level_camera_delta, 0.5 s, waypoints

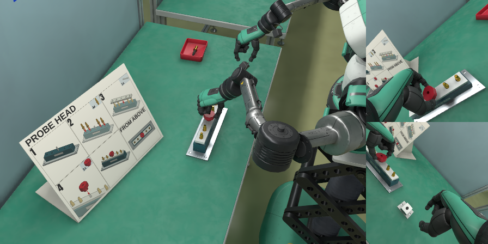R 238 893 1219, 0 100 0, -100 0 6, 19, tips 15 23 124, 15 71 126, 6 43 74, -10 41 66, -21 39 59. L 93 945 968, 0 100 0, 94 0 -33, 20, tips 17 -22 124, 15 -71 126, 6 -44 70, -10 -40 62, -22 -41 56. Base. Camera 1036, 0 71 70, 100 0 0

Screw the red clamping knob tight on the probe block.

R500500500500500500499t500500500i500499500m500500500r500500500l500500500 L500501500500500500483t491484497i508516496m500500500r500500500l501500499 B500500500
